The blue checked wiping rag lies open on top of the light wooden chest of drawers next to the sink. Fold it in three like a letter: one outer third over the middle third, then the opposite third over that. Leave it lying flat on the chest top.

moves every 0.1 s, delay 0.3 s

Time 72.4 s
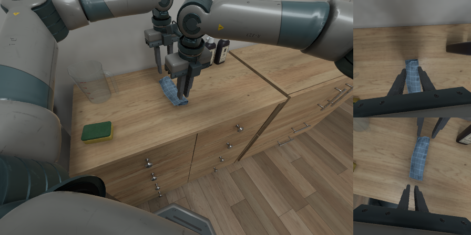C551 R507594347493599512588500548015e590529305 L487598393499600499587501548040e413532350

R499506524 L507504501500500500493
R499508527499500500500 L508506502500500500493
R499511527 L508508501500500500493
R499514524499500500503 L507510501500500500493
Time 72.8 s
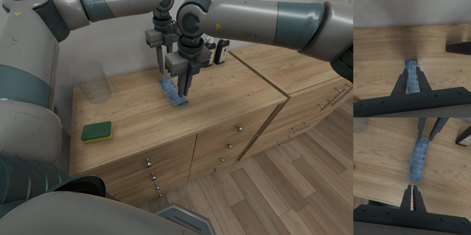C551 R507595351493599512588501548007e588531307 L488598394499600499587501548026e415532351

R499517521500500499503 L506512501501500500493
R499518516500500499496 L505513500501500500494
R500518511 L503513499500500500496
R500516506 L502512498
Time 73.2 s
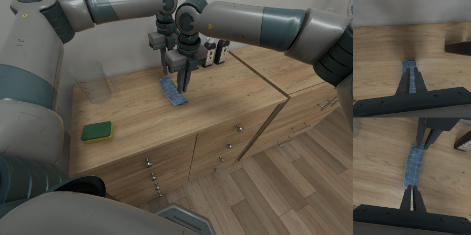C551 R506600361493599510588501548010e582535309 L491602394499600499587501549012e417534352

R501513503 L502509499e503503501
R501510501 L502508499
R501508500 L501507499
R502507500 L501506499
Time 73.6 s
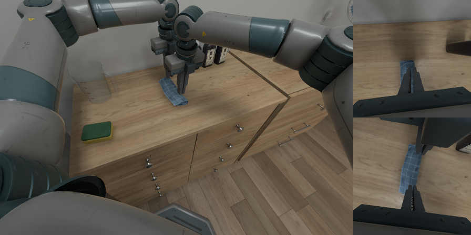C551 R506606365494599509588501548003e580539310 L492606395499600499587501549006e418536352

R503506500 L501505500501500500503
R505505501 L502505500501500500503
R505504501 L502505499500500500497
R505503501 L503505499
